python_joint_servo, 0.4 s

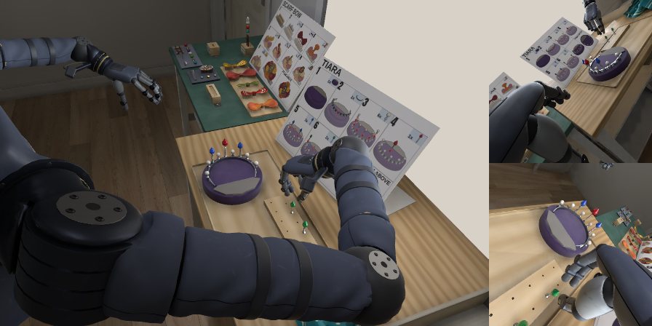R joints 61 45 -71 79 103 -59 -62, 571 -183 93, 6 3 -100, 12 99 4, 18, tips 15 31 125, 24 63 126, 6 63 125, -10 40 66, -21 39 59. L joints 58 69 -72 75 142 -57 -86, 547 366 145, 15 -31 -94, -41 84 -35, 96, tips 15 12 123, 21 -106 124, 4 -106 125, -13 -107 122, -28 -104 102. Torso joints 772. Base. Camera 7 -477 738, 59 47 -66, 63 -78 1
right.servo_j([1.067, 0.777, -1.244, 1.381, 1.800, -1.034, -1.089])
right.gripper.move(0.018)
right.move_thumb(0.015, 0.031, 0.125)
right.move_index(0.024, 0.063, 0.126)
right.move_middle(0.006, 0.063, 0.125)
right.move_ring(-0.010, 0.040, 0.066)
right.move_little(-0.021, 0.039, 0.059)
left.servo_j([1.013, 1.204, -1.253, 1.302, 2.484, -0.993, -1.498])
left.gripper.move(0.096)
left.move_thumb(0.015, 0.012, 0.123)
left.move_index(0.021, -0.106, 0.124)
left.move_middle(0.004, -0.106, 0.125)
left.move_ring(-0.013, -0.107, 0.122)
left.move_little(-0.028, -0.104, 0.102)
torso.move(0.772)
base.move(0.000, 0.000, 0.000)

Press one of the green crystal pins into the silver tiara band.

right.servo_j([1.057, 0.769, -1.243, 1.365, 1.799, -1.029, -1.099])
right.move_middle(0.006, 0.064, 0.125)
